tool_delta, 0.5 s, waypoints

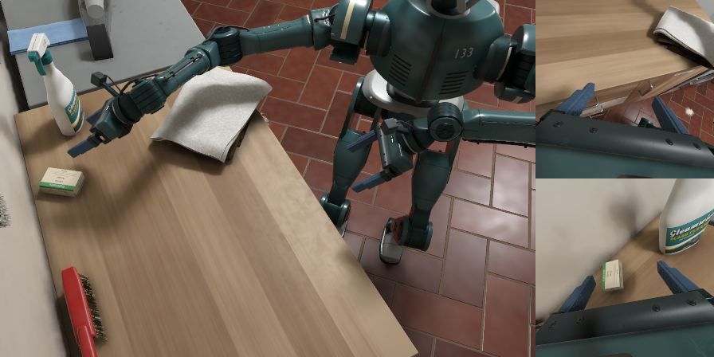R -409 825 735, -82 58 -3, 8 16 98, 108. L 210 815 644, -71 71 2, 2 0 100, 101. Camera 940, 2 80 60, 100 -2 0

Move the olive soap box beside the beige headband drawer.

R489454542515509471500
